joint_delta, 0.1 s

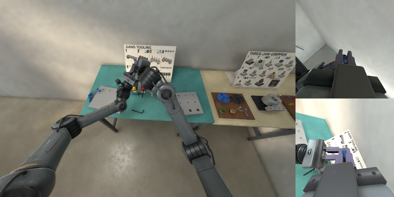R joints 48 -9 -39 87 -21 -58 -25, 636 191 1217, 74 56 -37, 53 -17 83, 11. L joints 41 36 -68 80 57 20 -125, 666 195 1188, 67 -32 67, 37 93 7, 16. Torso joints 472. Base. Head 15 60. Camera 225 17 1590, 49 13 -86, 26 -97 0

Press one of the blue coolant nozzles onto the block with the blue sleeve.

R500500499499501502500489 L500499500499500500499518 B500500500
